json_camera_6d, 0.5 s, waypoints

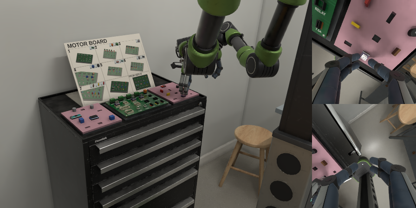R 283 -150 1529, -3 90 42, 97 -8 24, 26, tips 0 -22 145, 12 21 147, -12 21 147. L 143 -65 1434, -8 94 32, 40 -26 88, 18, tips 0 18 145, 12 -17 147, -12 -17 146. Base. Camera 593, 3 -90 -43
{"right": {"position": [0.283, -0.150, 1.529], "rotation": [-0.249, -0.418, 0.874, 0.968, -0.080, 0.238], "gripper": 0.026, "thumb": [0.000, -0.022, 0.145], "index": [0.012, 0.021, 0.147], "middle": [-0.012, 0.021, 0.147]}, "left": {"position": [0.143, -0.065, 1.434], "rotation": [-0.912, -0.201, 0.357, 0.401, -0.258, 0.879], "gripper": 0.018, "thumb": [0.000, 0.018, 0.145], "index": [0.012, -0.017, 0.147], "middle": [-0.012, -0.017, 0.146]}, "base": [0.000, 0.000, 0.000]}

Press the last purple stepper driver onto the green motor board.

{"right": {"position": [0.283, -0.150, 1.529], "rotation": [-0.249, -0.418, 0.874, 0.968, -0.080, 0.238], "gripper": 0.026, "thumb": [0.000, -0.022, 0.145], "index": [0.012, 0.022, 0.147], "middle": [-0.012, 0.020, 0.147]}, "left": {"position": [0.142, -0.055, 1.439], "rotation": [-0.912, -0.202, 0.357, 0.401, -0.259, 0.879], "gripper": 0.002, "thumb": [0.000, 0.010, 0.145], "index": [0.012, -0.009, 0.146], "middle": [-0.012, -0.009, 0.146]}, "base": [0.000, 0.000, 0.000]}
